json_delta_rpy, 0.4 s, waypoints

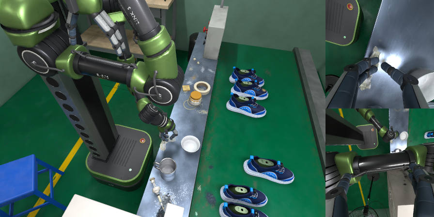R 262 -218 1399, 0 0 -100, 100 0 0, 126, tips 0 -75 146, 12 74 147, -12 74 147. L 438 -75 768, 12 3 -99, 96 26 13, 5, tips 0 11 145, 12 -10 147, -12 -11 147. Camera 573 -612 1680, -19 61 -77, 96 29 -1

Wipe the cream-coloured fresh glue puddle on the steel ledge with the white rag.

{"right": {"position": {"x": 0.3, "y": 0.2, "z": -0.1}, "rotation": {"roll": -0.1, "pitch": 0.0, "yaw": 0.0}}, "left": {"position": {"x": -3.5, "y": 11.1, "z": -2.5}, "rotation": {"roll": 0.1, "pitch": 0.1, "yaw": 0.0}, "grip": 0.06, "thumb": {"thumb_x": 0.0, "thumb_y": 0.0, "thumb_z": 0.4}, "index": {"index_x": 0.0, "index_y": -3.2, "index_z": 0.4}, "middle": {"middle_x": 0.0, "middle_y": -1.7, "middle_z": 1.1}}}
